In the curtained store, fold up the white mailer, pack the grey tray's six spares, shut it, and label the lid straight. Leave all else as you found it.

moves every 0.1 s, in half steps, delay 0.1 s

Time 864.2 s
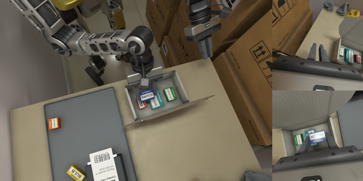C574 R515638278515587453405499469051e443617322 L569629313537564433413500451011e542612419

R522504505
hold
hold
hold
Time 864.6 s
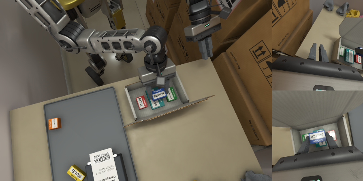C574 R523638279516587453406500467051e448615323 L569629313537564433413500452011e542612419

hold
R500524498
R500550498
R500560498e486510502
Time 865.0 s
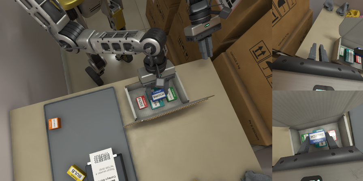C574 R523642279516587453406500467051e448615323 L569629313537564433413500452011e542612419

R500556498e488508501
R500542500
R500528502
R502512502
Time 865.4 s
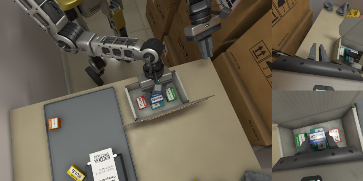C574 R523653279516587453406500467051e446617324 L569629313537564433413500452011e542613419

R500504502500498500514
R500500500500498500507
hold
hold
